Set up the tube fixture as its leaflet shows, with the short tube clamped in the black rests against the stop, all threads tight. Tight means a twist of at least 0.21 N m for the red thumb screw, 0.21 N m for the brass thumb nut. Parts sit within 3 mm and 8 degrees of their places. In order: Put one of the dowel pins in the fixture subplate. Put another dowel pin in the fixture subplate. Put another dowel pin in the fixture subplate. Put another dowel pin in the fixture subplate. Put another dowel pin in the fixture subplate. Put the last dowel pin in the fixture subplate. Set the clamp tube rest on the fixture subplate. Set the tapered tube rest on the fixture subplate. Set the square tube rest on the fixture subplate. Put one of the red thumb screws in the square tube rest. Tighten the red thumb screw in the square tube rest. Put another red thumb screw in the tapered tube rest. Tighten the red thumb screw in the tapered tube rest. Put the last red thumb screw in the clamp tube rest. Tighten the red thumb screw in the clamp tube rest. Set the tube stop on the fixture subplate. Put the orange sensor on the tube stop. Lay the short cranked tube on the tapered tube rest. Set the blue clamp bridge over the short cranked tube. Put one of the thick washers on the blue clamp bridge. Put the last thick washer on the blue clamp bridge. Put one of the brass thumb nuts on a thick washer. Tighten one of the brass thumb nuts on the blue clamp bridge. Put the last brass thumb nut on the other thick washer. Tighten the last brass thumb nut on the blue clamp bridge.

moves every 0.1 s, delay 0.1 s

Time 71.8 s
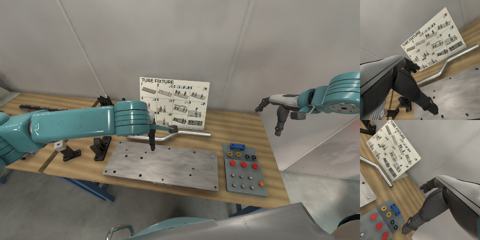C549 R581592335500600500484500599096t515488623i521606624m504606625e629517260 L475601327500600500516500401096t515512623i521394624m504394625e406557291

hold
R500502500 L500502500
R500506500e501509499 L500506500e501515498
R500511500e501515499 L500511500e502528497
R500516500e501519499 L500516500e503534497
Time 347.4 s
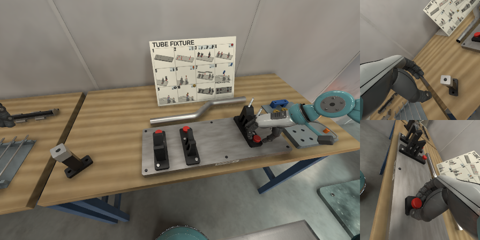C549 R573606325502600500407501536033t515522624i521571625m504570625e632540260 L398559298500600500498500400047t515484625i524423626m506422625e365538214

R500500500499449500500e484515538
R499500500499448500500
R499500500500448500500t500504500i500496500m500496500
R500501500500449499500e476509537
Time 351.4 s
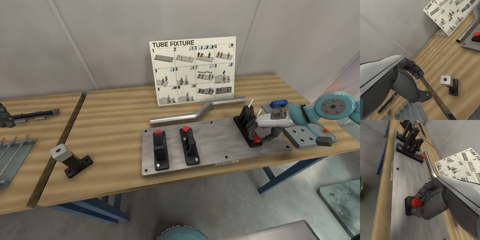C549 R573606325501600500409501542023t514528624i522567625m504565625e633540259 L398560298500600500499500400047t515484625i524423626m506422625e365538214

R500500500499449500500t500495500i500504500m500505500e486515536
R499500500499449500500i499504500
R499500500500449500500t501503500i499497500m500498500
R500500500500448499500
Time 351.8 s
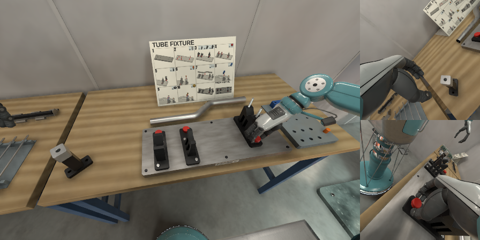C549 R573606325500600500404500471031t514524624i522571625m505569625e627546274 L398560298500600500499500400047t515484625i524423626m506422625e365538214

R500500500500452499500t501505500i500495500
R500500501499473499500t501500500i500499500m500501500
R500500500499498499500t501514496i500492497m500497499
R500500500500522499500t503528490i499482494m500492497e511493487
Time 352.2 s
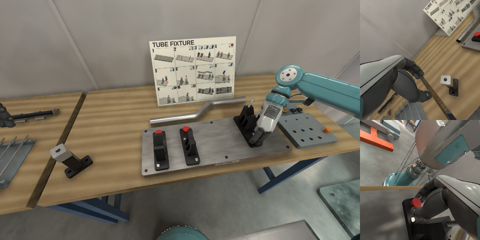C549 R573606325500600500439500421025t515527624i521567625m505566625e619550286 L398560298500600500499500400047t515484625i524423626m506422625e365538214

R500500499501539499500t504537484i499476491m500488496
R500500499500546499500i499477491m500491496
R500500500500547500500i499476491m500491497
R500500500501548500500t507532486i498479492m500492497
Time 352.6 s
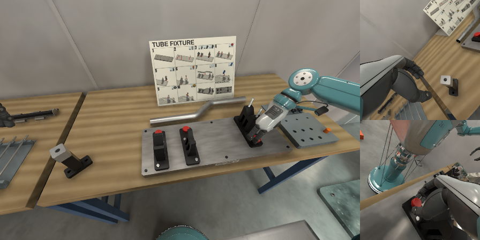C549 R573606325501600500409501458019t513530624i522565625m504563624e625547277 L398559298500600500499500400047t515484625i524423626m506422625e365538214

R500500500501548500500t507528489i498482494m500493498
R500500500501548501500t507524492i498485495m501495498
R500500500501545501500t504517495i499489497m501497499
R499500500500531501500t501506499i499496499m500499500
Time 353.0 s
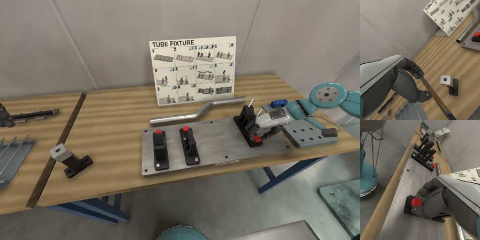C549 R573606325502600500404502528019t514530624i522565625m504563624e632541262 L398559298500600500498500400047t515484625i524423626m506422625e365538214

R499500500500515501500t499500500i499500500m499500500
Rt499500500i500501500m499501500
R500500500500501500500t500500499i500502500m500502500
Rt500499499i500503500m500503500
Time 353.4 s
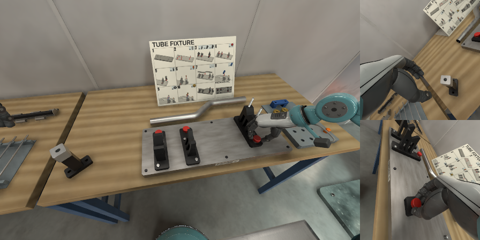C549 R573606325501600500416501555023t513527624i522566625m503564624e633538257 L398559298500600500499500400047t515484625i524423626m506422625e365538214

Rt501495500i500505500m500505500
Rt502495500
R500500500500497500500i500501500m501504500
R501500500500481500500t501499500m501502501
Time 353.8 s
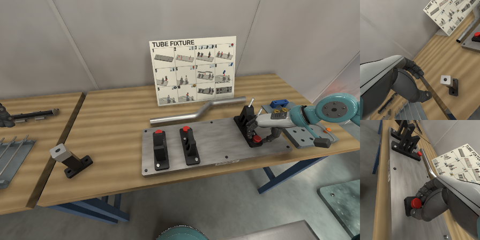C549 R573606325501600500416501554032t514523624i522571625m503569624e633538257 L398559298500600500499500400047t515484625i524423626m506422625e365538214

R501500500500463500500
R499500501500454500500i499500500
R499500501500450500500
R499500500499449500500e482514540
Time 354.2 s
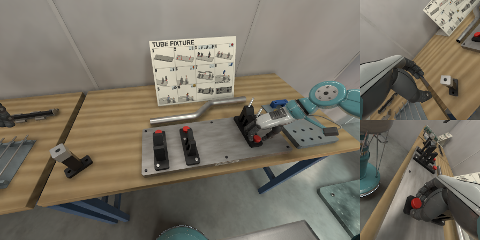C549 R573606325501600500400501503033t514522624i521570625m504570625e631542264 L398559298500600500499500400047t515484625i524423626m506422625e365538214

R500500500499448499500i500499500m500498500
R500500500500448499500t501504500i500496500m500495500
R500501500500450499500m500495500
R500500501499469499500i500496500m500495500
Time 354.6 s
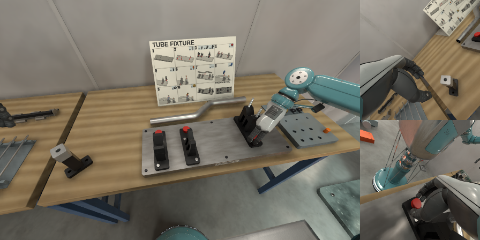C549 R573606325500600500432500427027t515525624i521567625m504566625e620550284 L398560298500600500499500400047t515484625i524423626m506422625e365538214

R500500501499492499500t500503501i500496500
R501500500500517499500i501500500
R501500500501537499500t500502500i500498500
R501500500501546499500t502516495i499489497m500494498
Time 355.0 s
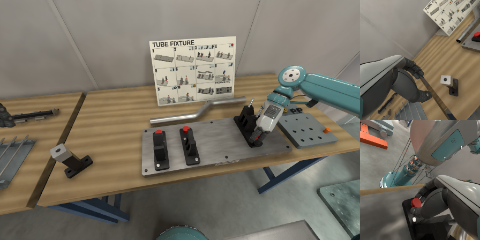C549 R573606325501600500426500433024t515527625i522567626m504564626e620550285 L398560298500600500498500400047t515484625i524423626m506422625e365538214

R501501500500548500500t503527490i499481494m500490496
R500500500500548501500t503524491
R500500500501548500500t503522492m500490496
R500500500501549500500t503519494i499485495m501491497
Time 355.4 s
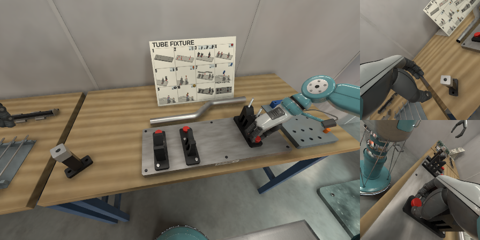C549 R573606325501600500400501497019t515529624i522564625m504563625e628545270 L398560298500600500498500400047t515484625i524423626m506422625e365538214

R500500500501548500500t502515496i498488497m501494498
R500500500501534501500t501507499i499495499m500498500
R500500500500517501500t500500499i500501500m500501500
R501500500500492500500t500500499i500501500m500501500
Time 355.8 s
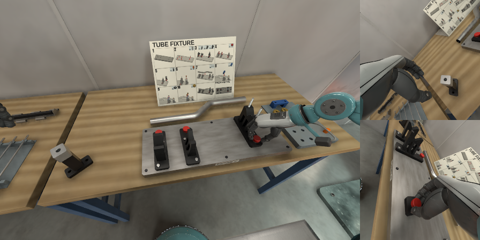C549 R573606325501600500414501551021t514528624i522565626m504563626e633539258 L398560298500600500499500400047t515484625i524423626m506422625e365538214

R501501500500468500500t501499500i500502500m500502500
R500501500500455500500t500498500i500502499m500502499
R499500500499450500500t500496500i500504499m500505499e487515536
R499499500499449500500m500507499
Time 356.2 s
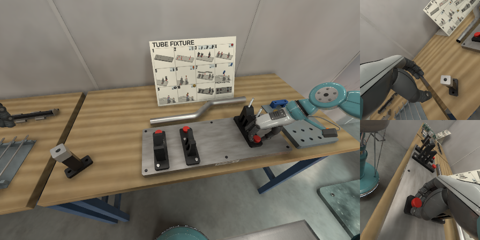C549 R573607325501600500400501507025t515526624i522568625m504565625e631542264 L398560298500600500499500400047t515484625i524423626m506422625e365538214

R500499501500449500500t500500501i499501500m500503500
R500501500500449500500t501504501i499497501m500496501
R500500500500449499500m500496501
R500500501500463499500t500505500i500495500m500495500
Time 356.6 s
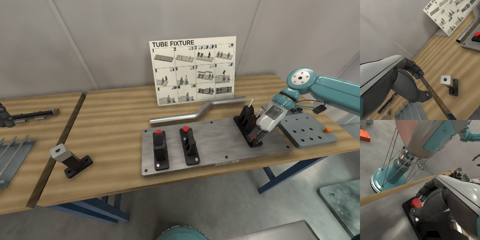C549 R573606325500600500423500436027t515526625i521569626m504567625e623548280 L398559298500600500499500400047t515484625i524423626m506422625e365538214

R500500501500487499500t500505499i500497499m501499499
R500500500500513499500t501514496i500492497m501497498
R500501499500534499500t502521493i499487496m500495498
R500500499500544499500t503524491i499485495m500493497
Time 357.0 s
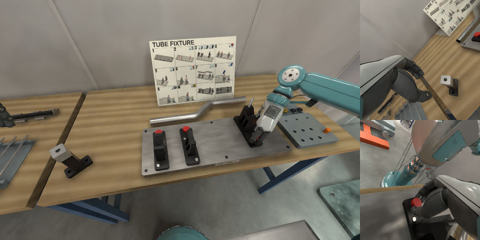C549 R573606325501600500422501437021t514529624i522566625m504564624e622549282 L398559298500600500498500400047t515484625i524423626m506422625e365538214

R500500499500547500500t504526490i499483495m500493498
R499500500501548500500t505526490
R499499500501548500500i499484495
R500500501501548501500t507524491i498486495
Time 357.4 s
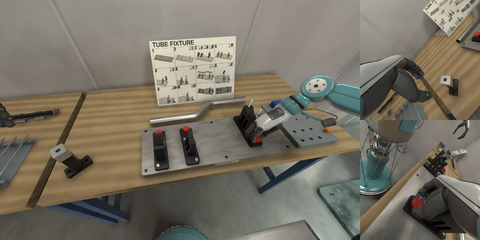C549 R573606325502600500400502494019t512530624i522564625m504564625e628546271 L398559298500600500498500400047t515484625i524423626m506422625e365538214

R500500501501548501500t508520493i498489496m500494497
R500499501501538501500t505509498i499495499m500497499
R500499502501521501500t502499500i500500501m501500500
R500500502500497500500t503498500i500501500m500501500
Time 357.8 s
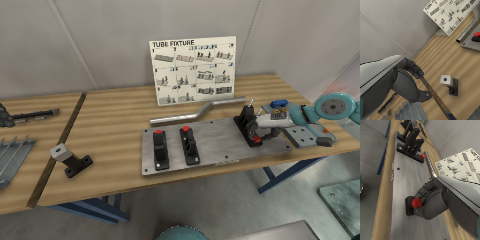C549 R573606325501600500414501551019t509530623i523565625m504564624e633539258 L398559298500600500499500400047t515484625i524423626m506422625e365538214

R500500500499473499500t502498500i500501499m500503500
R500500499499457500500t502498500i500502499m500503500
R500500500500451500500t501497500i500503500m500504500e488514534
R499500500500449500500t502495500i499505500m500504500
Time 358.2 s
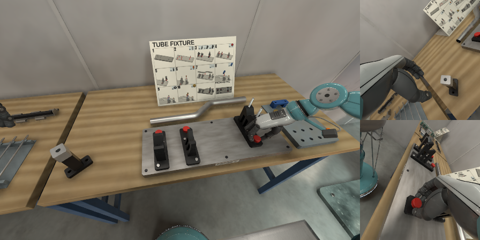C549 R573607325501600500400501501026t511527623i523568625m504568624e630544267 L398559298500600500499500400047t515484625i524423626m506422625e365538214

R499499500500449500500t503496501i499503501m500503501
R500500500499449500500
R500501500499448499500
R500500500499458499500t501500500i499499500
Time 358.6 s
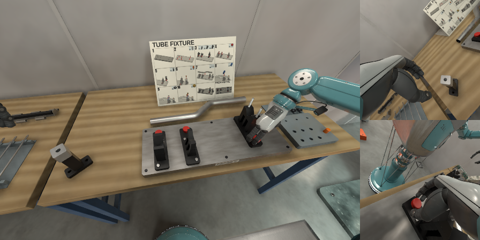C549 R573606325500600500421500439033t514523624i522571626m504571625e624548279 L398560298500600500499500400047t515484625i524423626m506422625e365538214

R500499501500478499500t501500500
R500500500
hold
hold
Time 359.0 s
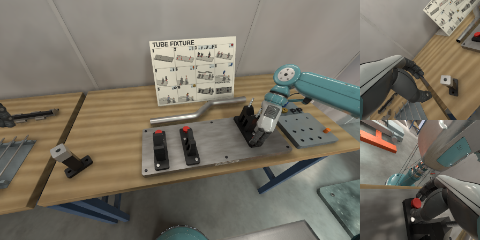C549 R573606325500600500442500419033t515523624i521571626m504571625e618551287 L398559298500600500498500400047t515484625i524423626m506422625e365538214

hold
R501500502499502499500t501502500i500496500m500497500
R502499503499503500500t501505500i500494500m500495500
R502499502499504500500i500494500m500495500
R501500501500504500500t500505500i500498499m500495500
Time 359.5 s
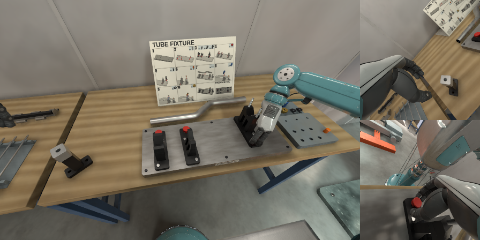C549 R574606325500600499439500421027t515526624i521569626m504567626e618551287 L398560298500600500499500400047t515484625i524423626m506422625e365538214

R501500501500507500500t500504500m500499500
R501500501500510500500t500504500
R501500500501511500500t500504500e506494494
R500500500501511500500t499500500i500498500m500498499
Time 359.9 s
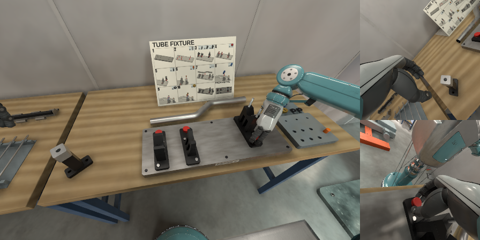C549 R574606325501600499431500428023t515530624i521569626m504567626e620550285 L398560298500600500499500400047t515484625i524423626m506422625e365538214

R501500501500511500500t501511497i499491498m500494498
R500500501500510500500t503522492i499484495m500490496
R500500500500511500500t504529488i499479493m501487495
R500500500500511500500
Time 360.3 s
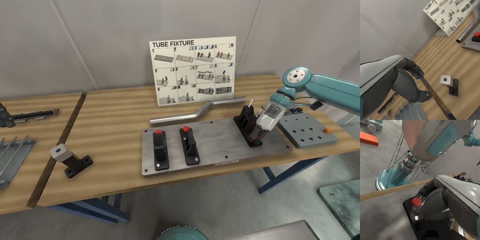C549 R574606325501600499422500438020t515532624i521568625m504566626e622549282 L398560298500600500499500400047t515484625i524423626m506422625e365538214

R500499501500511500500t505528488
R500499501500511500500i498480493
R500499501501511500500
R500499501501511500500
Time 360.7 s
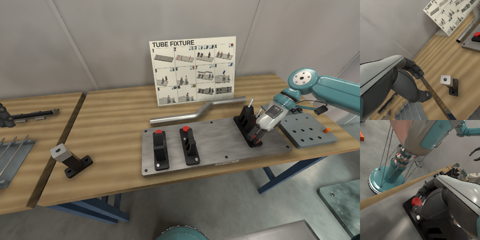C549 R574606325501600499413500451019t512532624i522567625m505566625e624548279 L398559298500600500499500400047t515484625i524423626m506422625e365538214

R500499501501511500500t509528488m500487495
R500499501500511500500
R500499502500512500500
R500499502501512500500t513528488
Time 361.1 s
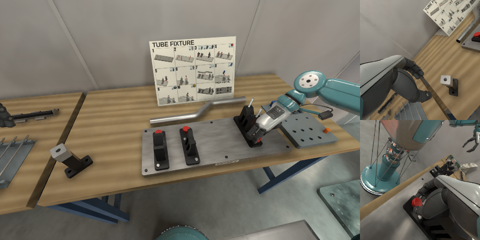C549 R574606325501600499406500467018t509533623i523566625m504566626e626547275 L398559298500600500498500400047t515484625i524423626m506422625e365538214

R500499502501512500500
R500499502501511500500
R500499502501507500500t515529487
hold
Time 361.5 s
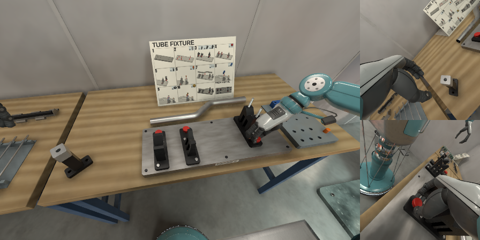C549 R574606325501600499402501480018t509533623i523565625m504566626e628546272 L398559298500600500498500400047t515484625i524423626m506422625e365538214

R500499502500502500500
Rt516529487
Rt513522492i498486496m500490497
R499500502501503500500t505508498i499495499m500497499
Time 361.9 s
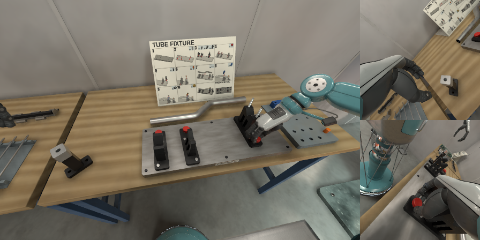C549 R574606325501600499402501482018t509533623i523565625m504566626e628545271 L398559298500600500499500400047t515484625i524423626m506422625e365538214

R498500501t500499500i500501500m500501500
R498500500500503500500t500499500i499501500
R499500500500499500500t500499500i500502500m500503500
R499500500500480500500t500499500i500502500m500503500
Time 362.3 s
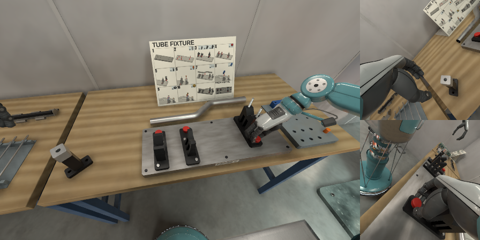C549 R574606325501600499401501485022t509530624i523567625m504567626e628545271 L398560298500600500499500400047t515484625i524423626m506422625e365538214

R499500499500458500500t501494500i500506500m500506500
R499500500500448500500t504491500i499506500e476511539
R500500501499449500500t506500501i498496500m500496500
R501499502499469500500t505500501i498495500
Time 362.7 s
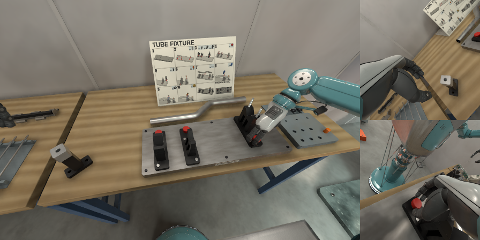C549 R573606325500600500420500439033t510524624i523572625m504572626e622549281 L398560298500600500499500400047t515484625i524423626m506422625e365538214

R502500503t503501500i499495500
R502500502500501499500i500497500m500494500
R501500501500504499500t500502499i500498499m500499499
R501500500500507500500t501510498i500493498m500496498
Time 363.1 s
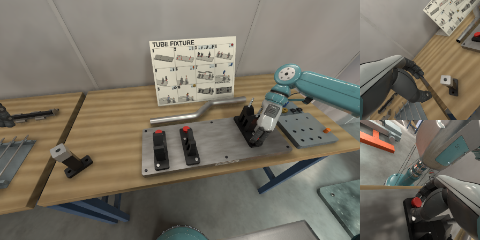C549 R574606326501600499439500421029t515524624i521569626m504567626e618550287 L398559298500600500499500400047t515484625i524423626m506422625e365538214

R501500500500509500500t502520495i499487496m501493497
R501500501500511500500t503528490i499480494m501490496
R501500501501511500500t503526490i499480493m501489496
R501500501501511500500
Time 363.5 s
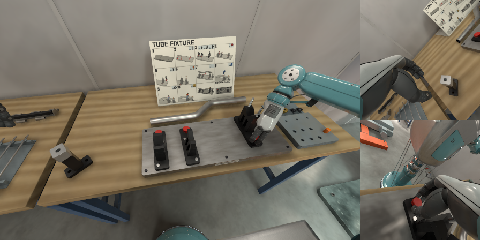C549 R574606325501600499430500429020t515531623i522567625m504566625e620550285 L398559298500600500498500400047t515484625i524423626m506422625e365538214

R500500501500511500500i498480493
R500499501500512500500
R500500501501512500500t506525490m500488495
R500500502501511500500
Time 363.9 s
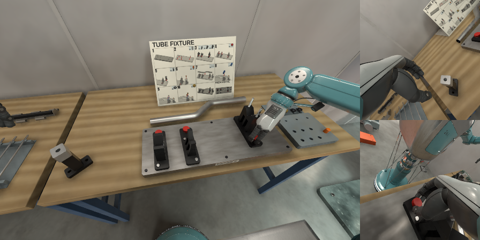C549 R574606325501600499419500441019t512532623i523566625m505566625e622549281 L398559298500600500499500400047t515484625i524423626m506422625e365538214

R500500502500511500500t508526490i497482494
R500500502500512500500
R500500503501512500500t510526490
R500500503501512500500
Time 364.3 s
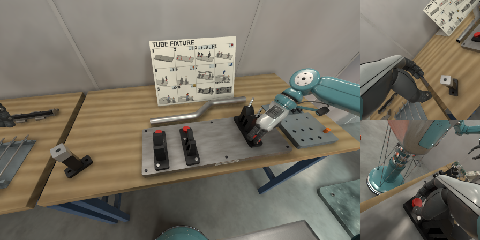C549 R574606325501600499411500454019t510532623i522565625m504566625e624548278 L398559298500600500499500400047t515484625i524423626m506422625e365538214

R500500503501512500500t512526489
R500500502501512500500
R501500502501512500500
R501499502500513500500t514526489i498481493m500489496
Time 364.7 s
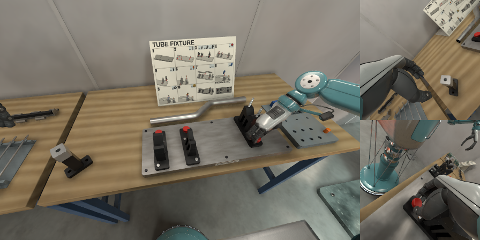C549 R574606325501600499405501468018t510532623i522565625m504565625e626547275 L398559298500600500499500400047t515484625i524423626m506422625e365538214

R501499502500512500500
R500500502501508500500
Rt516526489
hold
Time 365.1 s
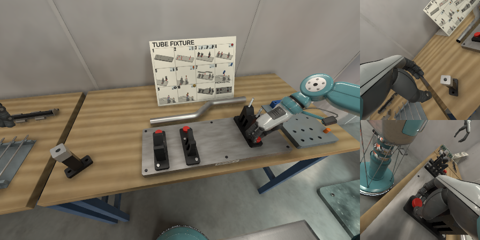C549 R574606325501600499402501481018t509532623i522565625m503565625e628546272 L398559298500600500499500400047t515484625i524423626m506422625e365538214

hold
R501499503t509514496i499491497m501494498
R501499503500503500500t499500500i500499500m500500501
Rt500499500i500501500m500501500
R500498502501502500500t500498500i499501500m500501500 L501501501500501500500t500502500i500498500m500498500
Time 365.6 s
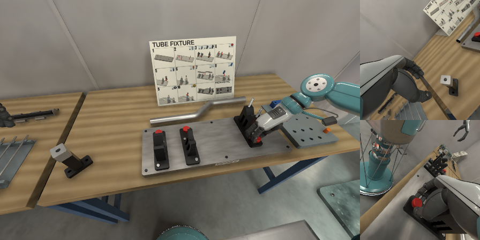C549 R574606325501600499402501483021t509531623i523567625m503566626e628546271 L398559298500600500499500400047t515484625i524423626m506422625e365538214

R501490501501503500500i499501499m500502499 L504506503500507500500t500503500i500497500m500497500
R501481501500506500500t500497500i499501500m500503500 L508512505500513500500
R500478501500511500500t502490501i499508500m500508500 L509516506500516500500
R500480500500516500500t504490501i499506500m500506500 L509518507500517500500
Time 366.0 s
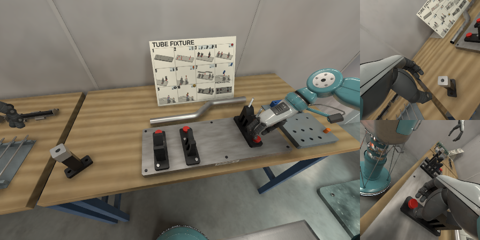C549 R574601325501600499401501489025t509528623i522569625m503569625e629544270 L400563299500600500486500401052t515487625i524420626m506420625e365538214

R501481500500518500500t505493501 L509520506500517500500
R501481501500518501500m501501500 L508520505500517500500
R500481501500518501500 L508519505500517500500
R500481501500518500500t501499500 L508519506501517500500
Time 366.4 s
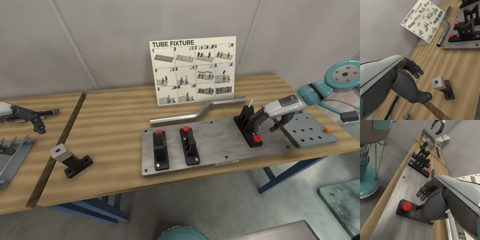C549 R574592326500600499401500516039t514520624i521574625m504574625e631540264 L404571302500600500461500408053t515487625i524420626m506420625e365538215

R501481501500518500500 L508520506501517500500
R501481501501518500500 L507520505500517500500
R500482501501518500500 L506520504500517500500
R500481501500518501500 L505519504500515500500
